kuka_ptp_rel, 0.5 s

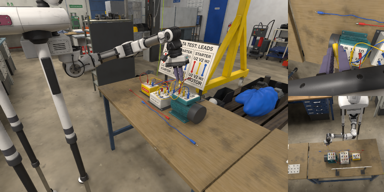R joints 1 99 73 83 -91 -95 -103, 674 -430 303, 12 -23 -97, -29 92 -25, 11. Torso joints 677. Base. Camera 96 -963 610, 49 74 -47, 83 -55 -1

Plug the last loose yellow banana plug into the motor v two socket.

PTP_REL {A1 0.05, A2 4.07, A3 9.88, A4 -1.09, A5 14.83, A6 5.14, A7 21.22}
GRIP(0.5)
